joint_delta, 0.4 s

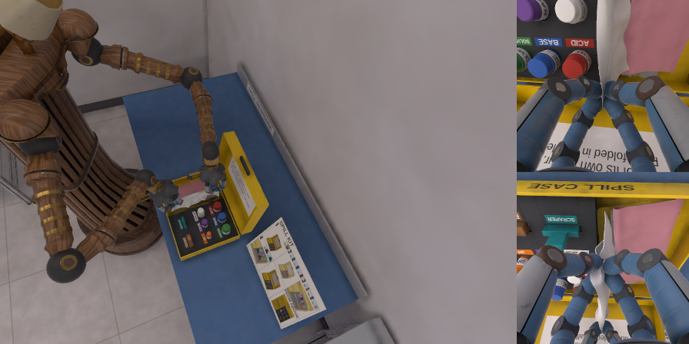R joints 68 81 -116 139 48 -72 6, 500 -228 964, 29 9 -95, 27 95 17, 9, tips 0 -15 176, 11 2 173, 1 14 175, -14 1 175. L joints 12 74 -91 86 72 -80 57, 682 -136 980, 6 -12 -99, -95 30 -10, 6, tips 0 14 178, 14 0 177, 3 -11 176, -11 3 175. Torso joints 435. Base. Camera 793 -830 2392, 6 50 -86, 99 7 11

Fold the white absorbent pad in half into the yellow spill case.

R504504502497506505493491t500506497i493498496m499491494r511498494 L494505508496504493501494t500493497i489500494m497508496r506497497 B500500500
